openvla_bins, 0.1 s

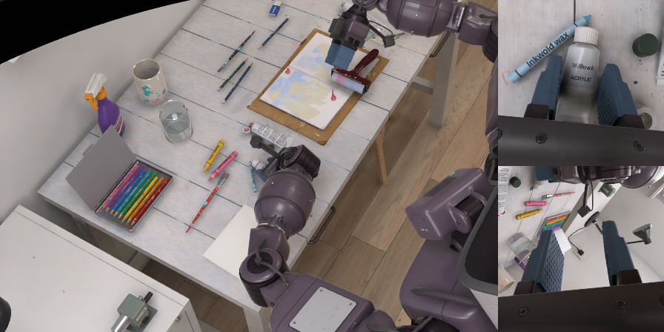R 215 -254 1904, -38 92 12, 27 23 -94, 40. L 51 9 2023, -44 9 89, 63 -67 38, 35. Camera 1683, -10 -57 -81

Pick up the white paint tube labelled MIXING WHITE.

128 128 128 128 128 128 108 128 127 126 128 128 128 84
